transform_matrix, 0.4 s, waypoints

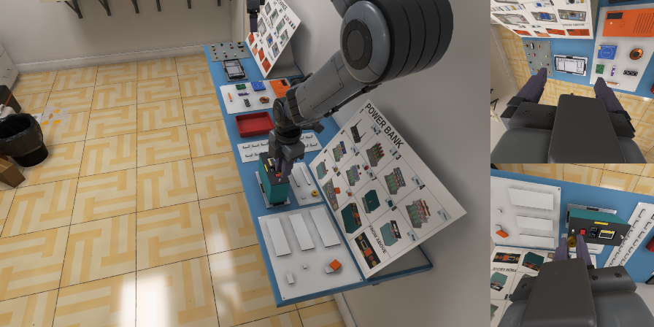R 53 -327 979, 1 0 -100, -4 100 0, 18. L 324 329 1114, 20 30 -93, -41 -84 -35, 94. Base. Camera -316 -783 1622, 32 60 -73, 88 -48 0
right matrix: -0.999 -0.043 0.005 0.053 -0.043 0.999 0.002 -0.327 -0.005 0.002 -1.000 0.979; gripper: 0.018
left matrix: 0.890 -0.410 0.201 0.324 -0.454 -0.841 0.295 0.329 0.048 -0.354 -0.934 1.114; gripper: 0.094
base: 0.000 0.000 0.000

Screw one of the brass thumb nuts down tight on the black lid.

right matrix: -0.997 -0.078 0.005 0.047 -0.078 0.997 0.002 -0.324 -0.005 0.002 -1.000 0.976; gripper: 0.000
left matrix: 0.890 -0.410 0.202 0.325 -0.454 -0.841 0.295 0.329 0.048 -0.354 -0.934 1.114
